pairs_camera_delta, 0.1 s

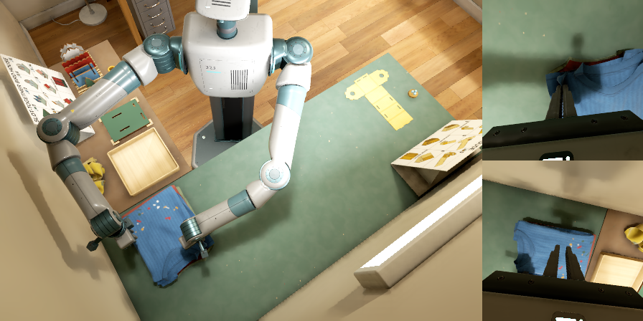R -412 283 1226, -1 35 94, -60 -75 28, 16. L -168 329 1357, 0 35 94, -82 53 -21, 4. Base. Camera 1452, 1 -35 -94

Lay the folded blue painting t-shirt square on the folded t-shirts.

R: position x=+0 y=+0 z=+0 | L: position x=-2 y=+1 z=+0 rotation rx=-0.1 ry=+0.0 rz=+0.0 grip=-3 | base forward=+0 left=+0 turn_left=+0.0
